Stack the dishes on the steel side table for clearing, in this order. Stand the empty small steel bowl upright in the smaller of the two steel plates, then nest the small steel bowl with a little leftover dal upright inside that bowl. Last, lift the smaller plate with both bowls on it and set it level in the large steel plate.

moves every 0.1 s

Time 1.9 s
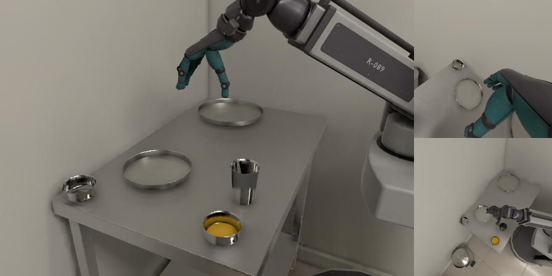C526 R493558439501600500410500545093t515490622i521603619m504605623r487605619l472601598e542519432

R499500502
R495503502
R487507501500501500500
R475513500
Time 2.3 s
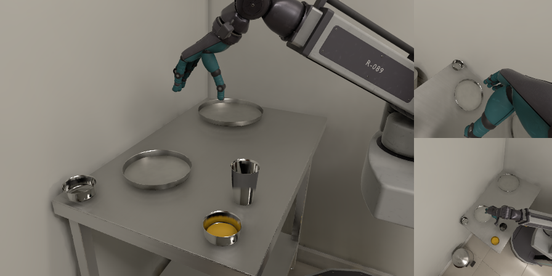C526 R490560438501600501411500545093t515490622i521603619m504605623r487605619l472601598e539520432

R464520500500502500500
R456524500499503500500
R453525499499503501500
R452526499500503501500
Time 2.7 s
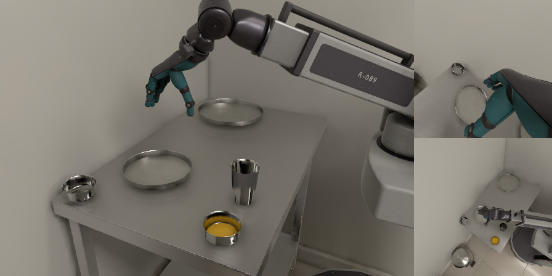C526 R474569438501600500412501548093t515490622i521603619m504605623r487605619l472601598e523526431

R452526500500503501500
R452526500500503501500
R452526499500503501500
R452526499500503501500
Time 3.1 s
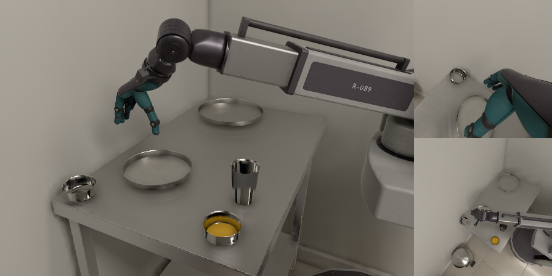C526 R452581437501600500415501552093t515490622i521603619m504605623r487605619l472601598e504534429

R452527499500503501500
R453527499500503501500
R453526499500503501500
R453527499499503501500
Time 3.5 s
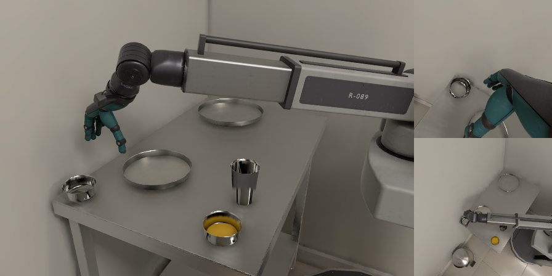C526 R433593436501600500417501556093t515490622i521603619m504605623r487605619l472601598e484543427

R453528499499503502500
R458531499500503501500
R465533499500503501500
R477530500
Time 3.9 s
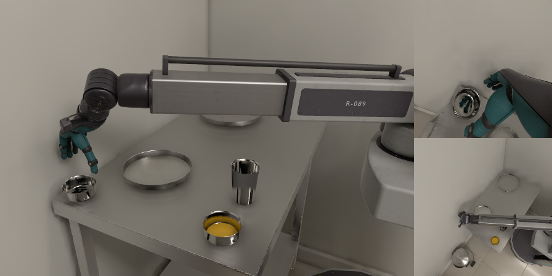C526 R416606435501600500419501559093t515490622i521603619m504605623r487605619l472601598e467554425

R488523501
R496513501
hold
hold
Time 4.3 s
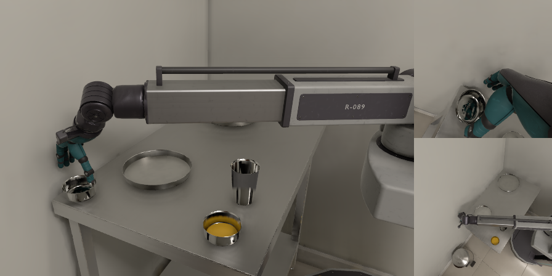C526 R414611435500600500419500559093t515490622i521603619m504605623r487605619l472601598e464560425

R501500501
hold
hold
R500500502
hold
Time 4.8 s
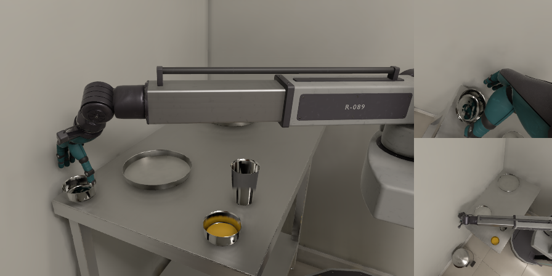C526 R415611435500600500419500559093t515490622i521603619m504605623r487605619l472601598e464560425

hold
R500500501
R499507500
R498515499
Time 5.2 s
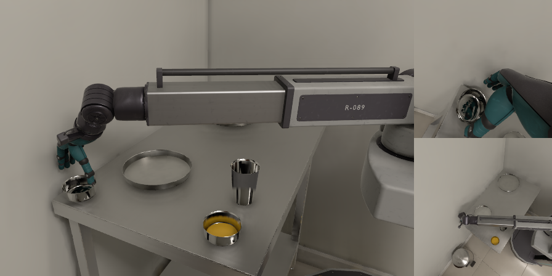C526 R414613435500600500419500559093t515490622i521603619m504605623r487605619l472601598e464561425

R498520499
R498521500
R499518500
R500512501
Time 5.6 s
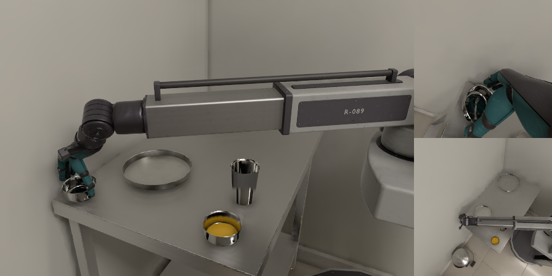C526 R414621435500600500419500559093t515490622i521603619m504605623r487605619l472601598e463568424

hold
hold
R500500501
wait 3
R499499501
hold
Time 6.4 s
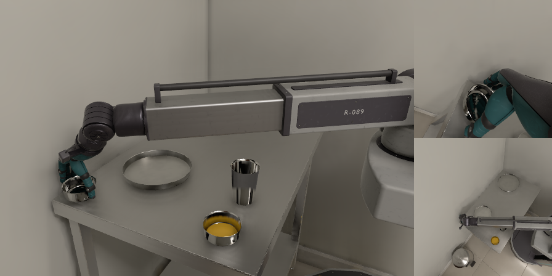C526 R414622435500600500419500559093t515490622i521603619m504605623r487605619l472601598e463570424

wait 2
Rt500503500i500497501m500497500r500497500l500498501
Rt500507500i500494502m500493500r500493500l500495503
Rt500510500i500491503m500490500r500490500l500493504
Rt500511500i500490503m500489500r500489500l500494503
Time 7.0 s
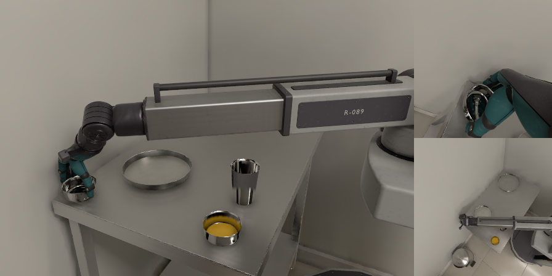C526 R414622435500600500419500559090t515495622i521599620m504601623r488600620l472598600e463569424

Rt500509500i500494501m500495500r500494500
Rm500499500r500496500l501496502
Rt501514500i499494501m500498500
Rt501522500i499490502m500496500
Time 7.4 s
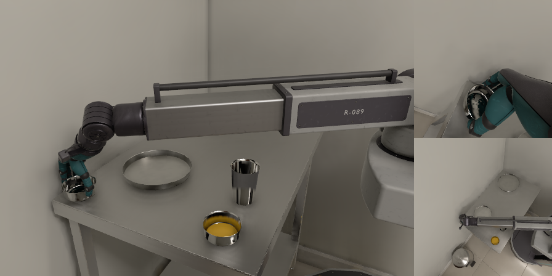C526 R414622435500600500419500559078t515501622i521595622m504594623r488592620l472592603e463569424

Ri499489502m500495500
Rt501522499i500486502m500492500r500497500l500498501
Rr500496500
Rr500497500
hold
R501494501
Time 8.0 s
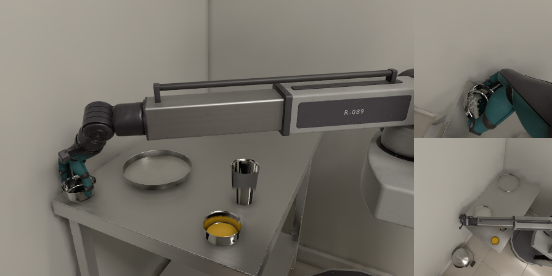C526 R414622435500600500419500559076t515503622i522594622m504593623r487590620l472589604e463569424

R502484501
R509475506
R520469514
R533474523
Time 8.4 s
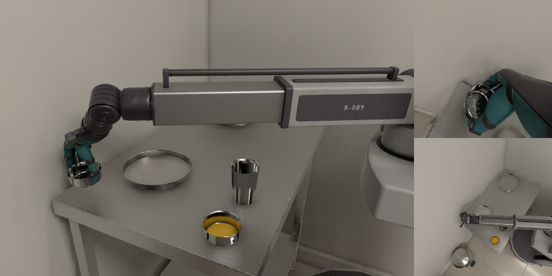C526 R419611438500600500419500559076t515503622i522594622m504593623r487590620l472589604e467562427

R543486528
R548497532
R549500533
R550500533
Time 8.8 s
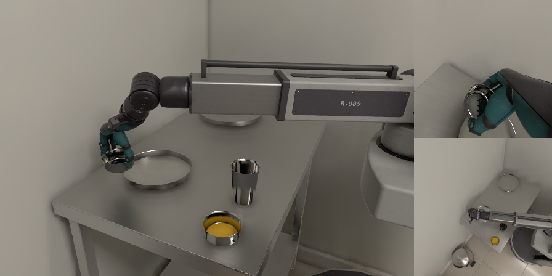C526 R439609451499600500419500559076t515503622i522594622m504593623r487590620l472589604e486559437

R550500533
R548502533
R546504531
R536508525
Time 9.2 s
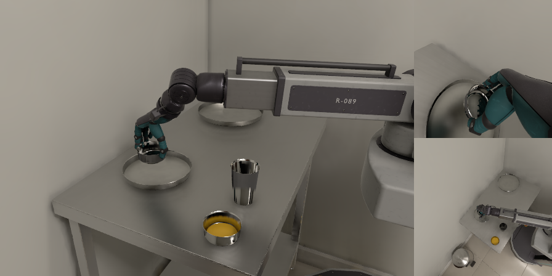C526 R459610464499600500419500559076t515503622i522594622m504593623r487590620l472589604e507560448

R522512515
R509512507
hold
R500501502
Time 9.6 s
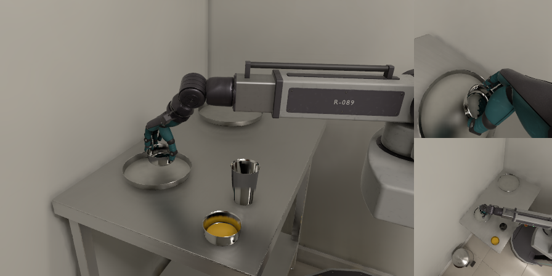C526 R463614466500600500419500559076t515503622i522594622m504593623r487590620l472589604e513563451

hold
hold
R500506501t500522499i499487502m501494500r501497500
R500511500
R500514500
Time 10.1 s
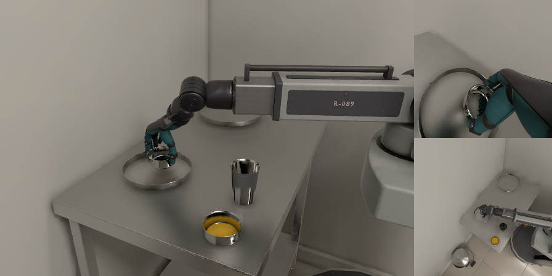C526 R463617466500600500419500559076t515502623i522593622m504593623r488590619l472589604e513565451

R500513500
R500510501
R500507501
hold
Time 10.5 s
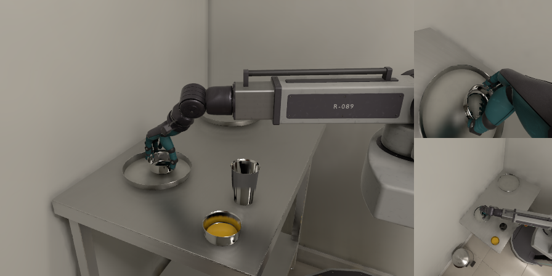C526 R463621466500600500419500559076t515502623i522593622m504593623r488590619l472589604e513569451

hold
R500500501
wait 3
Rt501520499i499490501m500495500r500498500
Rt500508500i499496501m500498500r500499500
Rt500499500i500501500m500501500r500501500
Rl500501500
Ri500501500m500501500r500501500
Rt500499500i500501500m500501500r500502500l500502499
Rt500498500i500502499m500503500r500503500l500503499
Rt500494500i500505499m500506500r500507500l500506497
Rt500492500i500507498m500509500r500510500l500510495
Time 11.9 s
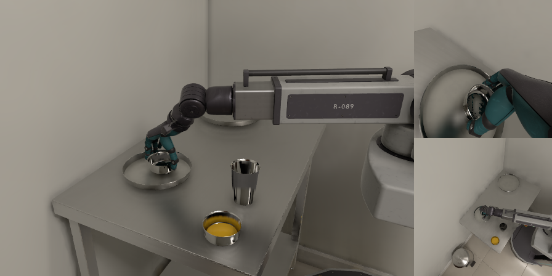C526 R463621466500600500419500559085t515497622i522597621m504597623r488594619l472592603e513569451

Rt500492500i500507498m500509500r500509501l500508496
Rl499506497
Rr500503500
Rr500502499
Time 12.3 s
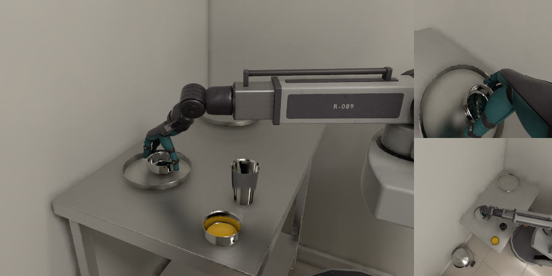C526 R463621466500600500419500559093t515489622i522604619m504605623r488603620l472601599e513569451

Rt500501500r500502499
hold
hold
hold
R500493501
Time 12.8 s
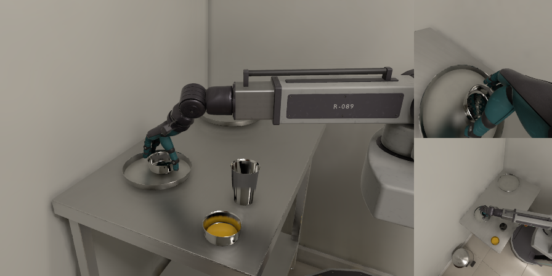C526 R463621466500600500419500559093t515490622i522604619m504605623r488605619l471601598e513569451

R501483501
R505473494500503500500
R510467484500505500500
R518475470500507500500
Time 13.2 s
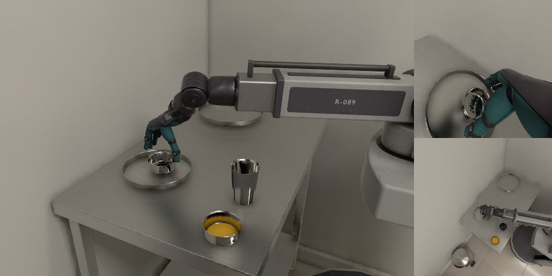C526 R466610463500600500422500562093t515490622i522604619m504605623r488605619l471601598e514560447

R524489459500508500500
R528497452500509500500
R529500451500509499500
R529501450499508499500
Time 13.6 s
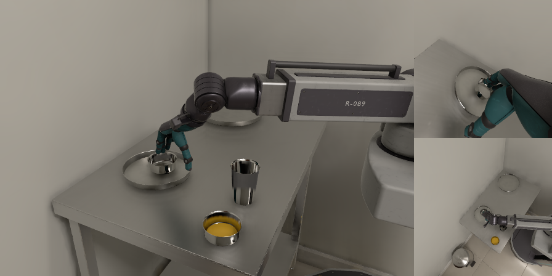C526 R476607444499600501430499572093t515490622i522604619m504605623r488605619l471601598e523558430

R529501451499508499500
R529501451499509499500
R529501451499509499500
R529501450499508499500
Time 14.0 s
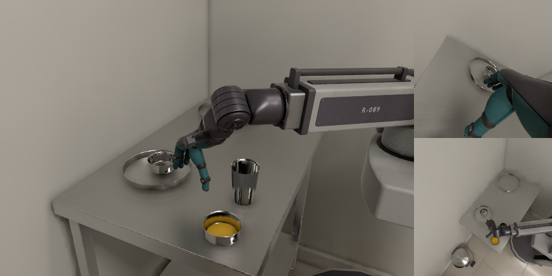C526 R489607423499600500440499580093t515490622i522604619m504605623r488605619l471601598e532558411

R529501450499508499500
R528502452499508499500
R526504456499508499500
R519509468499506499500
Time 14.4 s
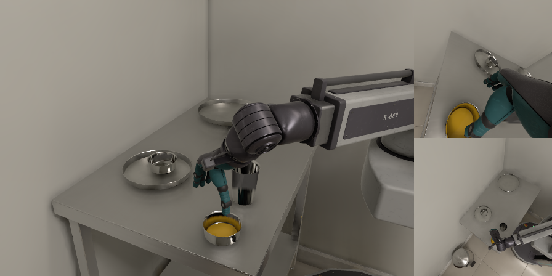C526 R500608403499600500450499586093t515490622i522604619m504605623r488605619l471601598e540559393

R510512482
R504510493500501499500
hold
hold
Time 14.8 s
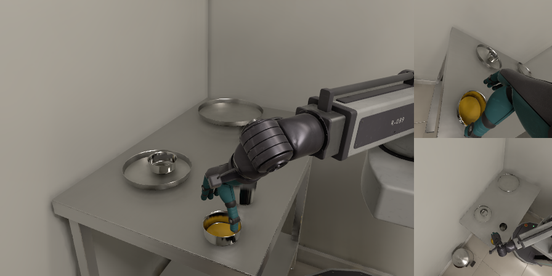C526 R503611398499600501452499588093t515490622i522604619m504605623r488605619l471601598e541561389

R499500501499500499500
hold
hold
R500507501
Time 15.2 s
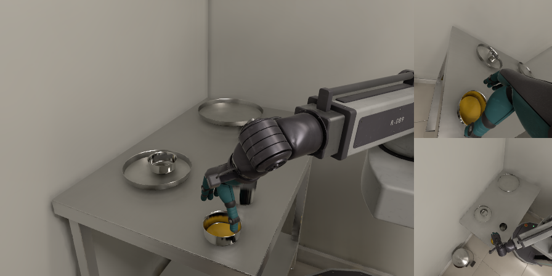C526 R503612398500600500452500588093t515490622i522604619m504605623r488605619l471601598e541561389

R500514501
R500520501
R499520502
R499516502
